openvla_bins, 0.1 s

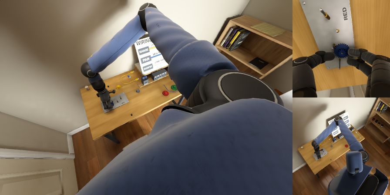R -315 50 859, -1 54 84, 24 82 -53, 33, tips 0 -28 158, 15 27 160, -15 27 160. Base. Camera 795, 0 -53 -85

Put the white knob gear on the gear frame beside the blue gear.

122 119 121 129 131 133 57 128 128 128 128 128 128 128 128 128 128 128 128
